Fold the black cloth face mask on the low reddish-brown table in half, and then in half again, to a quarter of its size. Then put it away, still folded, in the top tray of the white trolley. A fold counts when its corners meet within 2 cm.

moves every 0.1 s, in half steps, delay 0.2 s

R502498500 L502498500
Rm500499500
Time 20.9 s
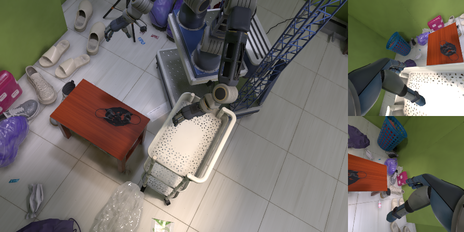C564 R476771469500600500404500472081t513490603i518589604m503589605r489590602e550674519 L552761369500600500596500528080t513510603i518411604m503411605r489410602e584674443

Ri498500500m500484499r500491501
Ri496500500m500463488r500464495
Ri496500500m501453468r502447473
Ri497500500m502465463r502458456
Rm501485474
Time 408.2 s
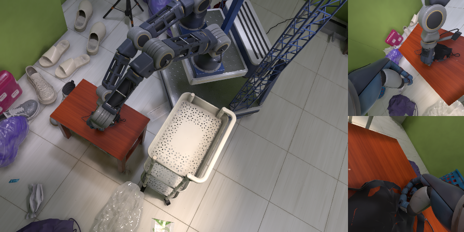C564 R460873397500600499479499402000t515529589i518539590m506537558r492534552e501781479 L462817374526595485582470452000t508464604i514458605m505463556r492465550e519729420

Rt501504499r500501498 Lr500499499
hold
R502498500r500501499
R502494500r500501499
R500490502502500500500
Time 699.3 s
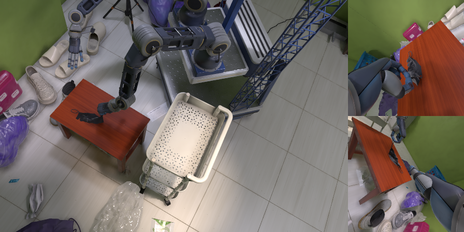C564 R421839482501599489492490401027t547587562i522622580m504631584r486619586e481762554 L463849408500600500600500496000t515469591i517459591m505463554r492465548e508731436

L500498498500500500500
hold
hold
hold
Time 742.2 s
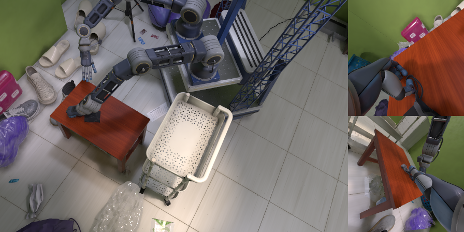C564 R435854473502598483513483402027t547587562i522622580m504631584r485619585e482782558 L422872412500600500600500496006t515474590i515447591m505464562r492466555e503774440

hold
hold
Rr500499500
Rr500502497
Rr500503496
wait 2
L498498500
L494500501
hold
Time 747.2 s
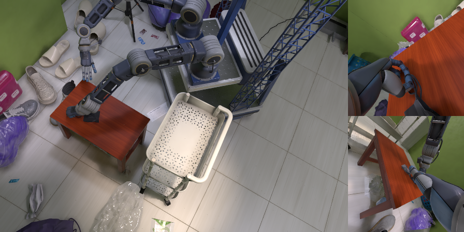C564 R435854473502598483513483402027t547587562i522622580m504631584r486619585e482782558 L421872412500600500600500496000t517466590i519456591m506462553r491464547e502777441

L500484500
L502484500
L502484500t500492496
L502482500
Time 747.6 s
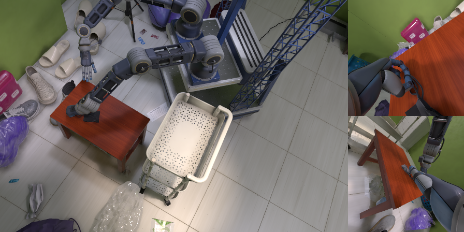C564 R435854473502598483513483402027t547587562i522622580m504631584r486619585e482782558 L421870412501600500600499495000t516464589i519458590m506462553r491464547e502774442

L502482500
L502482500i498506497
L502484500
L502486500t503492495i499507496
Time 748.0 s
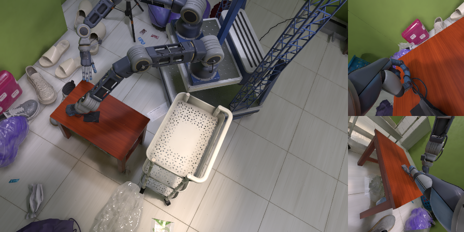C564 R435854473502598483513483402027t547587562i522622580m504631584r486619585e482782558 L421866412501600500600499495000t514464589i519458590m506462553r491464547e502771442

L502498500t503491495
Li501508495
hold
hold
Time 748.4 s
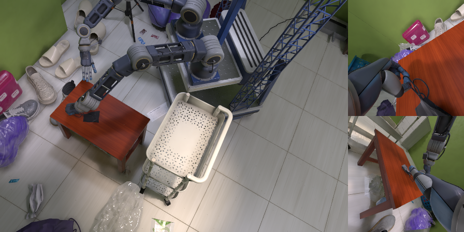C564 R435854473502598483513483402027t547587562i522622580m504631584r486619585e482782558 L421865412501600500600499495000t512464590i516457591m506462553r491464547e502770442

L500498500
Rr500499500
Rr499502497
hold
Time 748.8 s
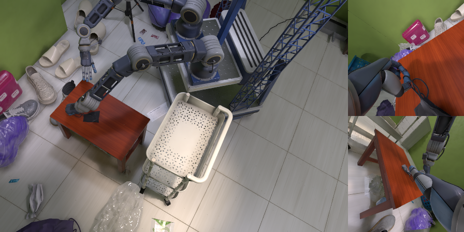C564 R435854473502598483513483402027t547587562i522622580m504631584r486619586e482782558 L421865412501600500600499495000t513464590i517457591m506462553r491464547e502770442

hold
L500502498
Rr500503496 L500506498
L500510498
L499510498500498502500
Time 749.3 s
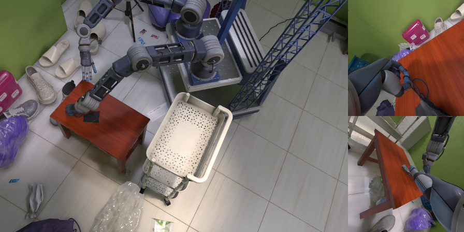C564 R435854473502598483513483402027t547587562i522622580m504631584r485619585e482782558 L421866412501600500600499495000t513464590i517457591m506462553r491464547e502771442

L499512496
L499510496
L499508498
L500504500
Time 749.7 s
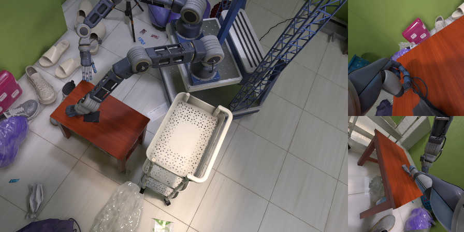C564 R435854473502598483513483402027t547587562i522622580m504631584r485619585e482782558 L421869411500600500600500496000t513464590i517457591m506462553r491464547e502774441

L500500500
hold
hold
Rr500499500 L502498500
Rr500502497 Lt503493496i500507496m500500501r501500501
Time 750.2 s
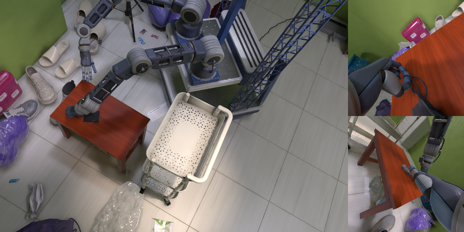C564 R435854473502598483513483402027t547587562i522622580m504631584r485619585e482782558 L420870411500600500600500496000t513464590i517457591m506462553r491464547e502776441

L500498500t502500498i499501498m500501504r501501504
Lt502506500i499495500m500499506r500501506
Lt501507501i498493501m500501507
Lm500501506r500501504
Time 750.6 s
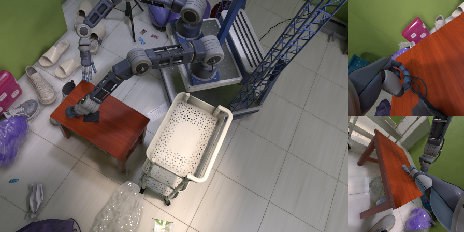C564 R435854473502598483513483402027t547587562i522622580m504631584r486619586e482782558 L420870411500600500600500496000t514466589i517456590m506463557r492465550e502776441

Li499497501r500501503
hold
hold
L500500500
hold
